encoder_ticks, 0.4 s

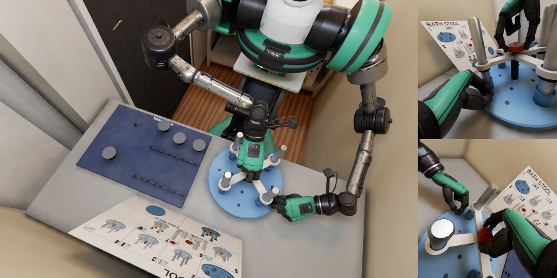R joints 94 20 -100 109 49 -70 82, 441 83 134, -2 3 -100, 95 32 0, 37, tips 15 21 125, 24 72 125, 6 72 125, -11 42 56, -22 42 51. L joints 15 41 -12 88 99 -64 -40, 472 202 38, -13 -55 -83, -74 61 -29, 0, tips 16 -44 123, 23 -51 125, 6 -48 123, -10 -43 56, -22 -42 51. Torso joints 278. Base. Camera 715 36 804, -42 -17 -89, -43 90 2
3113,2275,910,3291,2601,1255,2978,37,15,21,125,24,72,125,6,72,125,-11,42,56,-22,42,51,2220,2512,1910,3051,3169,1324,1594,0,16,-44,123,23,-51,125,6,-48,123,-10,-43,56,-22,-42,51,278,0,0,2048

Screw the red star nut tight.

3089,2087,938,3128,2676,903,3425,22,18,34,122,23,64,124,7,65,124,-11,43,56,-22,42,51,2220,2509,1906,3043,3166,1323,1591,0,18,-60,116,21,-42,121,5,-42,121,-10,-42,56,-21,-41,51,277,0,0,2048
